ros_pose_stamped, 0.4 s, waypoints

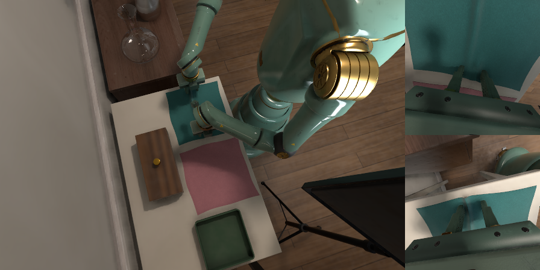R 415 37 833, 0 -1 -100, -95 -32 0, 37. L 347 241 834, 0 0 -100, -95 -31 0, 36. Base. Camera 351 517 1738, 1 -28 -96, -100 -4 0
right_pose: {position: {x: 0.4146, y: 0.0372, z: 0.8335}, orientation: {x: 0.813, y: -0.583, z: 0.002, w: 0.002}}
right_gripper: {position: 0.0365}
left_pose: {position: {x: 0.3471, y: 0.2410, z: 0.8336}, orientation: {x: -0.810, y: 0.587, z: 0.000, w: 0.002}}
left_gripper: {position: 0.0364}
base: {forward: 0.0000, left: 0.0000, turn_left: 0.000}

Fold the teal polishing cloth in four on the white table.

right_pose: {position: {x: 0.4147, y: 0.0370, z: 0.8311}, orientation: {x: 0.813, y: -0.583, z: 0.002, w: 0.002}}
right_gripper: {position: 0.0295}
left_pose: {position: {x: 0.3474, y: 0.2412, z: 0.8323}, orientation: {x: -0.809, y: 0.587, z: 0.000, w: 0.002}}
left_gripper: {position: 0.0294}
base: {forward: 0.0000, left: 0.0002, turn_left: 0.000}
